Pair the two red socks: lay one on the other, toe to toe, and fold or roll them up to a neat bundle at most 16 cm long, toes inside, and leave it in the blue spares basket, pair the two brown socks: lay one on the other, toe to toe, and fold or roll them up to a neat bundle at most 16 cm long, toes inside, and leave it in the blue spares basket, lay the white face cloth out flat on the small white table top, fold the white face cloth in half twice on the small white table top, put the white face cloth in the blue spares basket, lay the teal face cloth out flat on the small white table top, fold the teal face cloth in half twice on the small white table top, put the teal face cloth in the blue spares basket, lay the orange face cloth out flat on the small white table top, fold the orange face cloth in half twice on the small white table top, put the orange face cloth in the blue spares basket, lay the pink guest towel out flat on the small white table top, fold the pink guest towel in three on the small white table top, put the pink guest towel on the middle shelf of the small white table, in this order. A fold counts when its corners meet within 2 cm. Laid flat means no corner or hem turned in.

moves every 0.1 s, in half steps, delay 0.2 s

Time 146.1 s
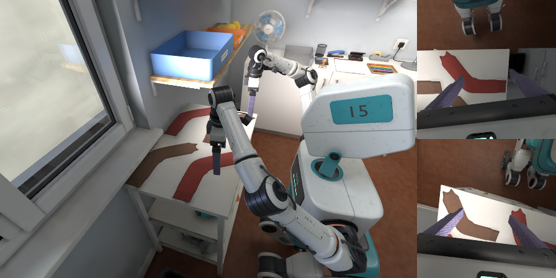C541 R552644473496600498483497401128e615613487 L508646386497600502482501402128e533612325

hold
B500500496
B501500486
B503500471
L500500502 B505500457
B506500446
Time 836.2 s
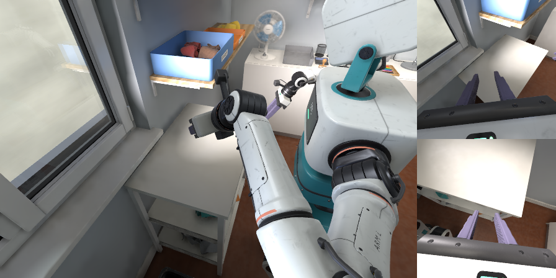C541 R574671492456589510514496599044e678591477 L492598377463569562586500551044e529566259

R500546500e498538504 L500546500e500540500
R500544500e498538502 L500544500e500542500
R500542500e500540500 L500542500e500542500
R500540500e500542500 L500540500e500540500
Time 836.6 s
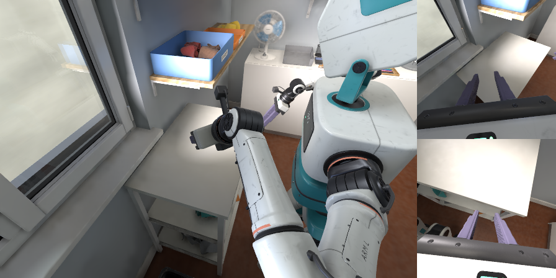C541 R574682492456589510514496599044e678601478 L492609377463569562586500551044e529576259

R500540500e500540500 L500538500e500540500
R500540500e500540500 L500540500e500540500
R500538500e500540498 L500538500e500540500
R500540500e500540500 L500540500e500540500
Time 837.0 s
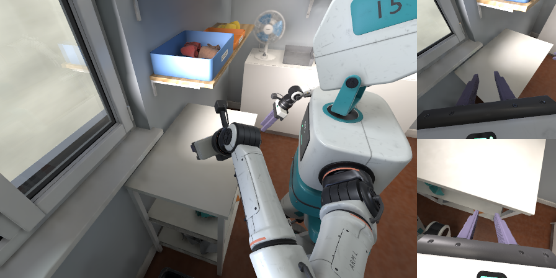C541 R574690492456589510514496599044e678608478 L492617377463569562586500551044e529583259

R500538500e500540500 L500538500e500540500
R500540500e500540500 L500540500e500540500
R500540500e500540500 L500540500e500540500
R500538500e500540500 L500540500e500540500
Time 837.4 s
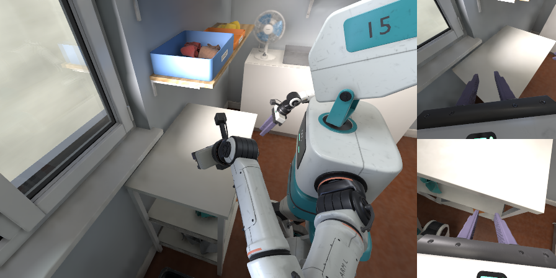C541 R574698492456589510514496599044e678617478 L492625377463569562586500551044e529592259

R500540500e500540500 L500542500e500540500
R500542500e500540500 L500540500e500540500
R500540500e500542500 L500538500e500540500
R500540500e500542500 L500540500e500540500
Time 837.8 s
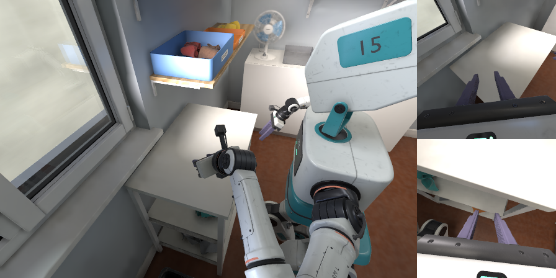C541 R574708492456589510514496599044e678628478 L492636377463569562586500551044e529603259

R500538500e500540498 L500538500e500540500
R500540500e500540500 L500540500e500540500
R500540500e500540500 L500542500e500540500
R500540500e500540500 L500542500e500540500
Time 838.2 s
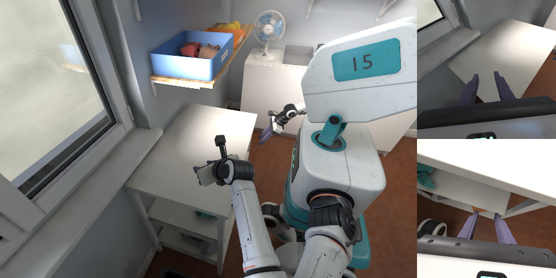C541 R574716492456589510514496599044e678635478 L492643377463569562586500551044e529610259

R500540500e500540500 L500540500e500540500
R500538500e500540500 L500538500e500540500
R500542500e500540500 L500540500e500542500
R500544500e500542500 L500542500e500542500
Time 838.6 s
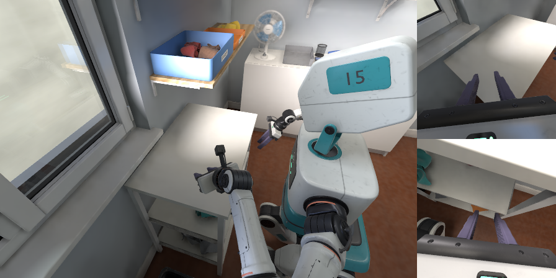C541 R574725492456589510514496599044e678644478 L492652377463569562586500551044e529619259

R500542500e500542500 L500542500e500542500
R500540500e500542500 L500540500e500542500
R500538500e502542498 L500538500e500540500
R500532500e502540496 L500532500e500536502
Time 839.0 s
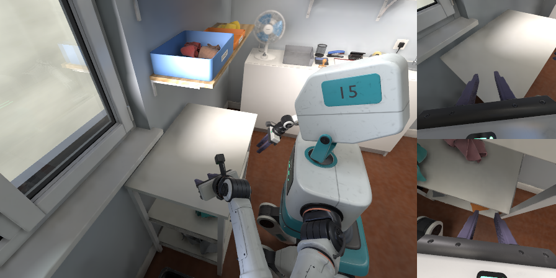C541 R574734492456589510514496599044e678653478 L492661377463569562586500551044e529628259

R500524500e502534496 L500524500e500530502
R500516500e502520498 L500516500e500520502
Re500508500
hold
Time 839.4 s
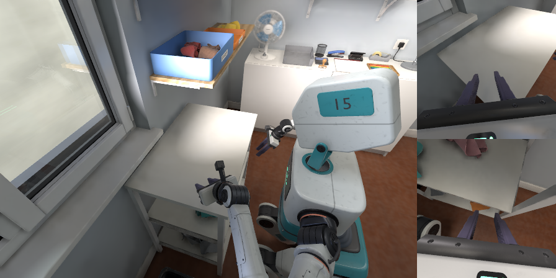C541 R574741492456589510514496599044e678662477 L492668377463569562586500551044e529637259

hold
hold
R490508483500492504500
R478516465499484506500
R469522450499478508500
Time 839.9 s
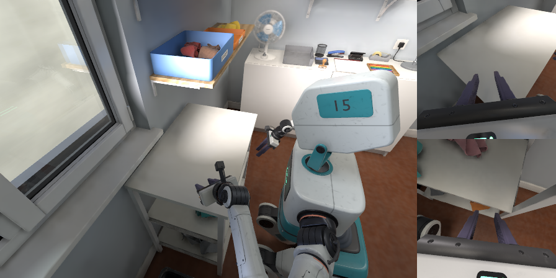C541 R574741492456589510514496599044e678662477 L492668377463569562586500551044e529637259

R462526440499474510500
R457526433499472510500
R453526429499472508500
R453524429499474508500e436504553
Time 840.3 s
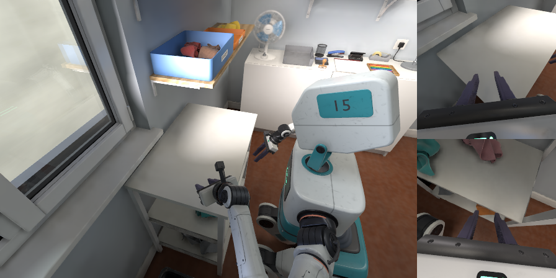C541 R567745482449586502499497600044e674663482 L492668377463569562586500551044e529637259

R455520429499478506500e422498556
R459518431500478504500e414494555
R459518433498478504505e404496550
R457516431498480504500
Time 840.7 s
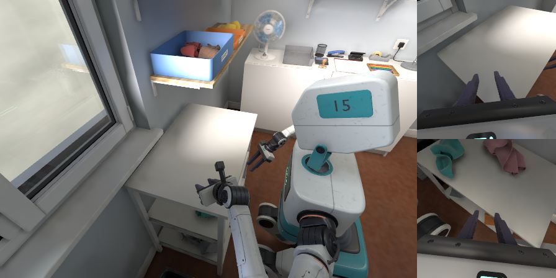C541 R557751466445583492480496598044e660664494 L492668377463569562586500551044e529637259

R455512429498480504504
R455510431500482504500e403516524
R455510433500484502500e410532513
R455512435498488502500e415538505 L500500500
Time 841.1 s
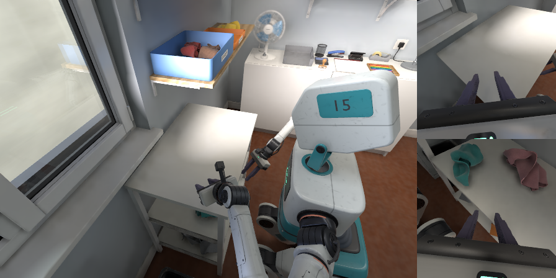C541 R547754451445582482464496593049e638664504 L492668377463569562586500551044e529637259

R454514437498492502500e414538499
R450514436e412544493
R450512436
R459510449
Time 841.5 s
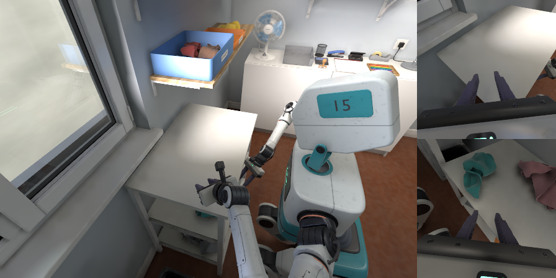C541 R537757436446581476456496590048e618672506 L492668377463569562586500551044e529637259

R474506465
R488504483
hold
hold
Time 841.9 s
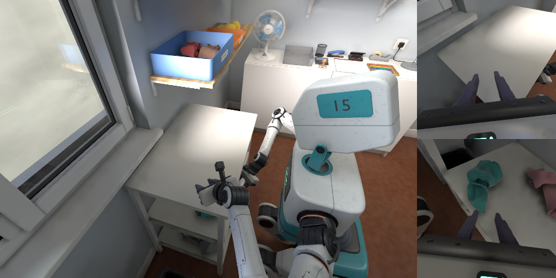C541 R528759425446581476456496590048e602680503 L492668377463569562586500551044e529637259

hold
R493500489500496500506
R482504478500490500512
R477512471500488500500
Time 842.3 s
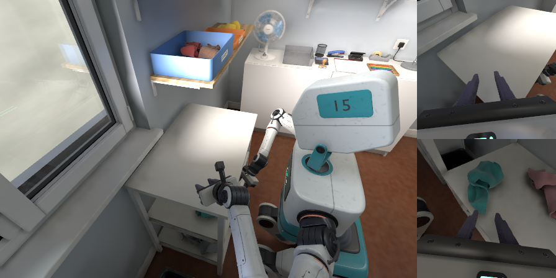C541 R528759424446581476455496589048e602681503 L492668377463569562586500551044e529637259

R477520469500490500500e456508483
R484524476500494500500
R492522485
R499514492
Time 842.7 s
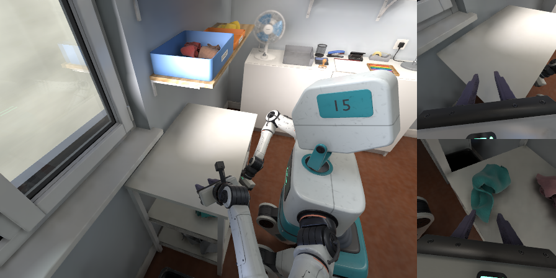C541 R522763418448581472448496585060e592683499 L492668377463569562586500551044e529637259

hold
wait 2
R500502500
hold
R500502500
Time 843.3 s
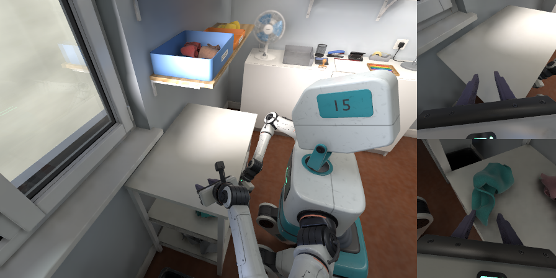C541 R522765417448581472448496585060e592684499 L492668377463569562586500551044e529637259

R500504500
hold
R500502500500500500486
hold
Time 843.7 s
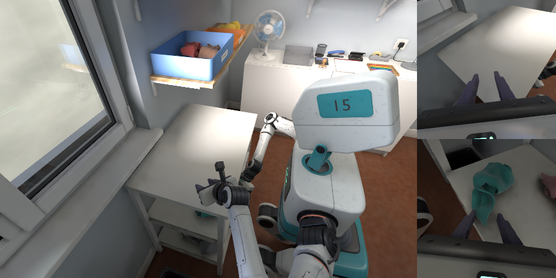C541 R522765417448581472448496585060e592685499 L492668377463569562586500551044e529637259

hold
hold
R500502500500500500486
hold
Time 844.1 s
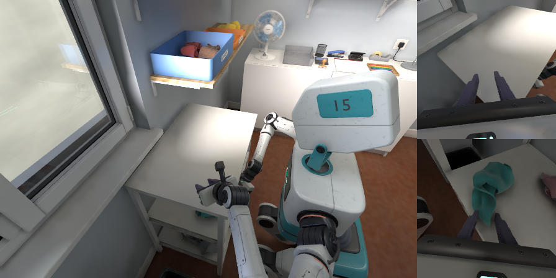C541 R522766417448580472448496585046e592685499 L492668377463569562586500551044e529637259

R500500500500500500490
R500500500500500500490
R500502500500500500496
hold
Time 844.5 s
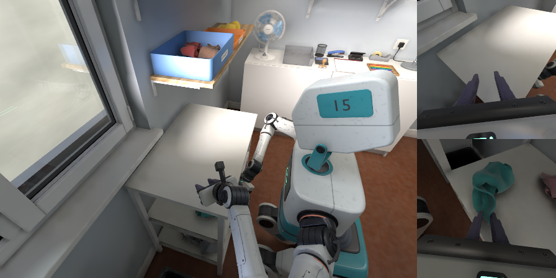C541 R522766417448581472448496585022e592685498 L492668377463569562586500551044e529637259

R500502500
R500504500
hold
R500502500
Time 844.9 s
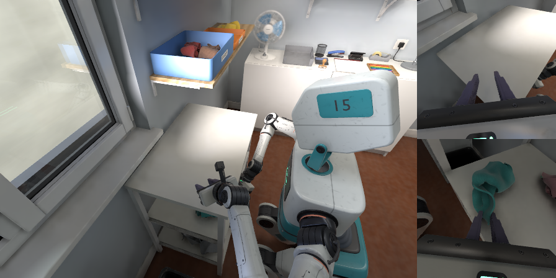C541 R522766417448581472448496585022e592685498 L492668377463569562586500551044e529637259

R500502500500500500491
R500504500500500500491
R500504500500500500497
hold
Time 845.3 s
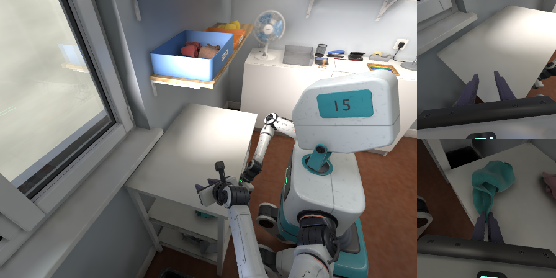C541 R522767417448580472448496585008e592686498 L492668377463569562586500551044e529637259

hold
hold
R500504500
R500504500500500498509
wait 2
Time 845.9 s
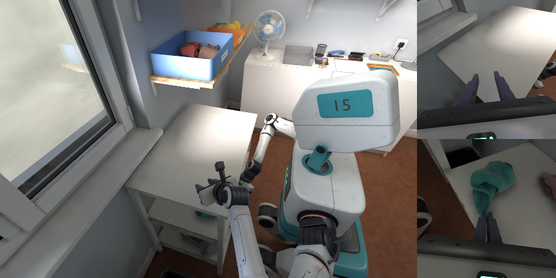C541 R522767417448581472448497585005e592686498 L492668377463569562586500551044e529637259

hold
hold
hold
hold
R500504500500500500490
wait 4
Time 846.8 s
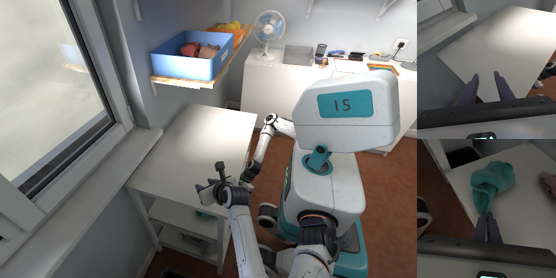C541 R522767417448580471448496585004e592686498 L492668377463569562586500551044e529637259

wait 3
R509484513502502498500
R517466526502506498500
R528460541502508500500
R538464554500508500500
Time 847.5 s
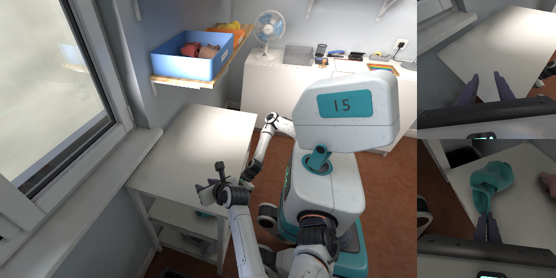C541 R523765418448581473449496586004e593685499 L492668377463569562586500551044e529637259

R547474565500506500500
R553484570500506500500e594456522
R553486572500508500500e593456512
R549486572500510498500
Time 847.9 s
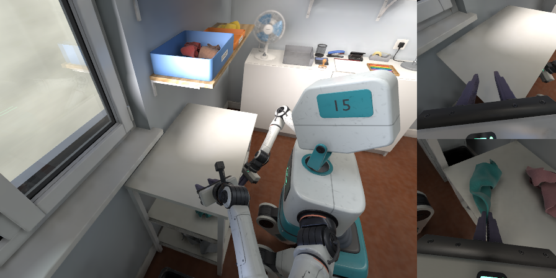C541 R533758431447581476453496588004e608677505 L492668377463569562586500551044e529637259

R549486570500512498500
R549484570500514498500
R551484570500516498500
R549486572502518496500
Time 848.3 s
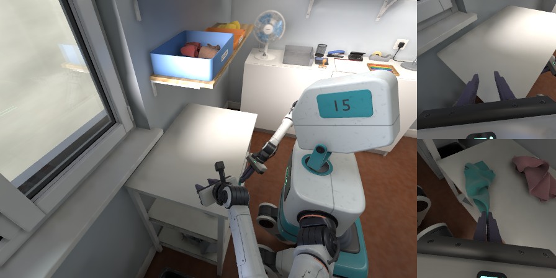C541 R545754448445581481462496592004e635666505 L492668377463569562586500551044e529637259

R547486571502520496500
R543484571500522496500
R542482573501524494500
R544480573503524494500e563468460
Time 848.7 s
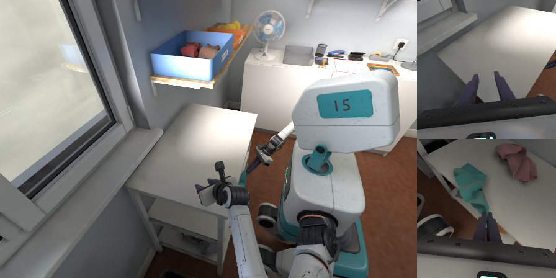C541 R556750464445583490476496597004e654658498 L492668377463569562586500551044e529637259

R546478573503526492500e559470458
R546478573501530490500
R545478571501530490500
R541480567501530490500
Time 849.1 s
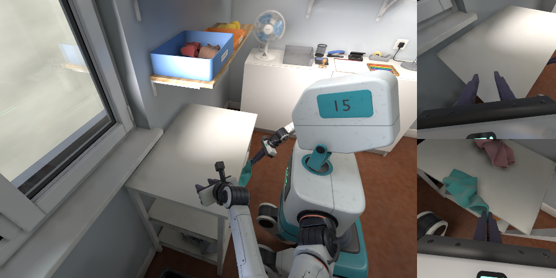C541 R565746478448586499492496600004e664653491 L492668377463569562586500551044e529637259

R530484554499524492500
R518488538499518494500
R508494521500510496500
hold
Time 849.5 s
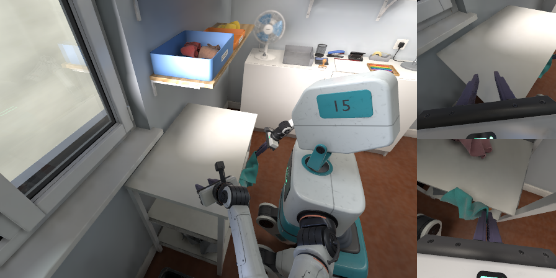C541 R573742491455589508512496599004e670647485 L492668377463569562586500551044e529637259

R500498500
hold
R500500500
R500500500
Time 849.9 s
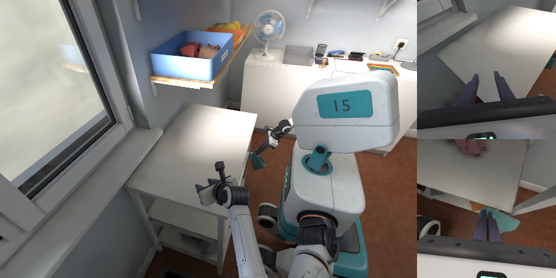C541 R573742492456589510514496599004e670646484 L492668377463569562586500551044e529637259

R500494500e500496500 L500494500e500492500
R500484500e502486500 L500486500e500484500
R500478500e500478500 L500478500e500476500
R500472500e500470500 L500470500e500470500
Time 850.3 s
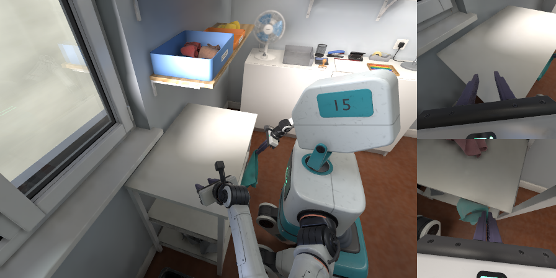C541 R573741492456589510514496599004e671646484 L492667377463569562586500551044e529637259

R500462500e500462498 L500462500e500464500
R502454500e502458496 L500456500e500460502
R500452500e504458496 L500452500e500458502
R500454500e502460498 L500454500e500458502
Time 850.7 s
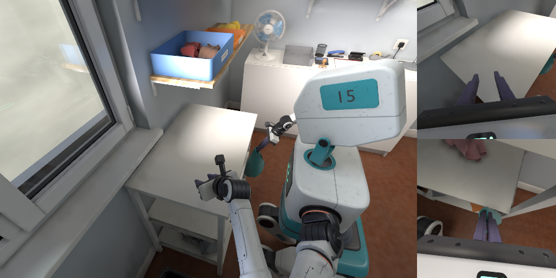C541 R573733492456589510514496599004e671640484 L492660377463569562586500551044e529630259

R500460500e500460500 L500458500e500460500
R500462500e500460500 L500462500e500460500
R500460502e500460500 L500462500e500460500
R500458502e500460500 L500460500e500460500
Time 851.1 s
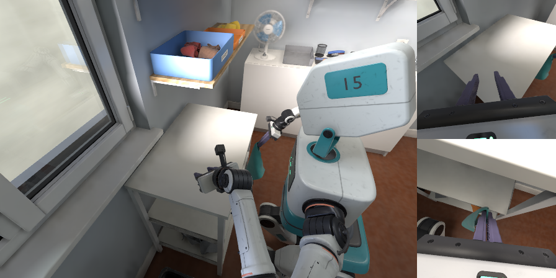C541 R573724492456589510514496599004e671630483 L492650377463569562586500551044e529621260

R500458500e500460498 L500458498e500460500
R500460500e500460500 L498460498e500460500
R500458500e500458500 L498458500e500458500
R500458500e500458500 L500458500e500456502
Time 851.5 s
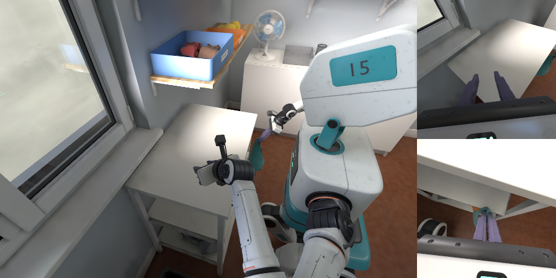C541 R573714492456589510514496599004e671621483 L492641377463569562586500551044e529612260

R500460500e500458500 L500460500e500458500
R500458500e500458500 L500458500e500458500
R500458500e500458500 L500460500e500458500
R500458500e500458500 L500458500e500458500
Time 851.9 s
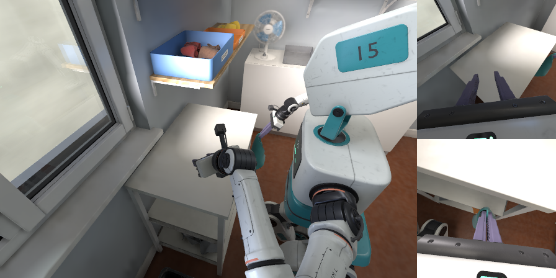C541 R573704492456589510514496599004e671610483 L492630377463569562586500551044e529600259

R500460500e500460500 L500460500e500460500
R500458500e500460498 L500458500e500460502
R500460500e500462498 L500460500e500462502
R500464500e500464500 L500464500e500464500
